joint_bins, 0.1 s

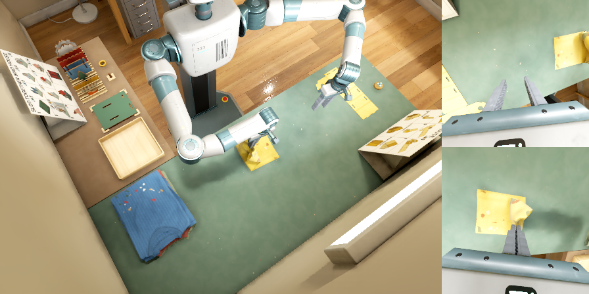R joints 84 12 -91 103 84 -99 94, 518 0 112, -1 -17 -98, -3 -98 17, 2. L joints 94 69 -95 113 -81 83 -143, 518 377 174, -2 -17 -98, -10 -98 17, 50. Torso joints 711. Base. Camera 897 -388 1452, -31 18 -94, 48 88 1

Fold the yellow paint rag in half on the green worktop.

127 122 126 121 128 127 128 1 128 128 128 128 128 128 128 99 128 128 128 128
